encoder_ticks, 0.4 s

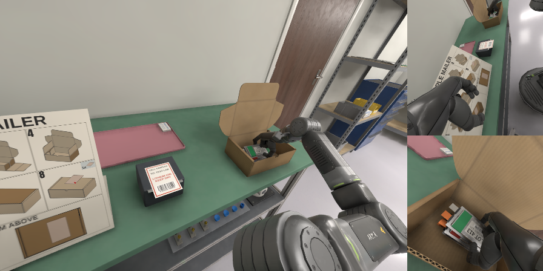R joints 125 134 -91 93 81 -72 -14, 156 -728 30, 0 -1 -100, 86 -50 0, 15, tips 17 28 106, 16 74 112, 7 42 57, -11 43 56, -22 42 51. L joints 116 33 -66 97 112 -93 -3, 429 77 264, -5 17 -99, -25 95 17, 41, tips 15 -19 124, 24 -75 125, 7 -75 125, -10 -40 66, -21 -39 59. Torso joints 179. Base. Head -58 28. Camera 126 -78 460, 37 -75 -55, -84 -52 14
3468,3577,1015,3107,2968,1234,1888,15,17,28,106,16,74,112,7,42,57,-11,43,56,-22,42,51,3370,2429,1294,3148,3323,992,2012,41,15,-19,124,24,-75,125,7,-75,125,-10,-40,66,-21,-39,59,179,0,0,2048,1383,2371

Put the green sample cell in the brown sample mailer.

3473,3563,1006,3084,2975,1238,1886,18,17,25,106,17,76,116,7,42,58,-11,43,55,-21,41,51,3371,2428,1293,3147,3323,992,2013,41,15,-18,124,24,-75,125,7,-75,125,-10,-40,66,-21,-39,59,179,0,0,2048,1384,2371
